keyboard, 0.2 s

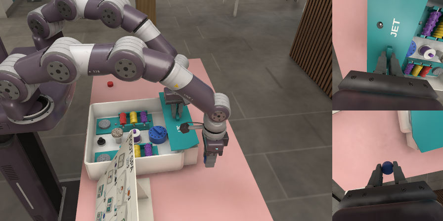R 142 701 562, -1 100 0, -4 -1 100, 31. L 43 717 802, 0 100 1, -99 0 -15, 13. Base. Camera 1637, 0 66 75, 100 0 0

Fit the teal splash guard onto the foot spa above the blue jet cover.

R> x8 L> f3 x13
